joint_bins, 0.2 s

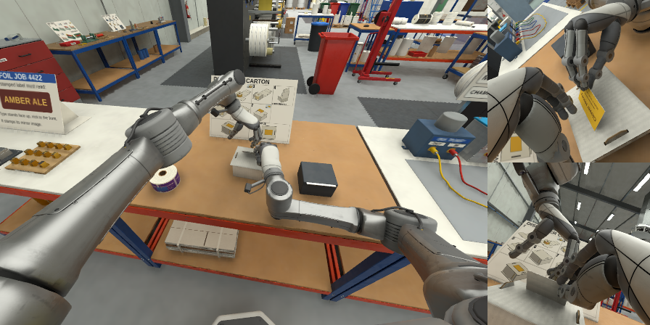R joints 35 41 -65 110 -45 -70 108, 669 -115 965, 81 14 -57, 59 -17 79, 0, tips 17 41 134, 26 55 135, 7 52 135, -11 47 61. L joints 86 6 -51 28 102 -84 -75, 736 -82 965, 0 1 -100, 33 94 1, 87, tips 6 31 123, 25 -72 136, 6 -72 136, -10 -56 129. Torso joints 725. Base. Camera 139 -9 1427, 72 -7 -69, -9 -100 0

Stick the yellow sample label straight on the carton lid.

126 128 127 128 126 128 128 0 128 128 128 128 128 128 128 128 128 128 128 128 128 128 128 128 128 128 128 214 128 128 128 128 128 128 128 128 128 128 128 128 128 128 128 128
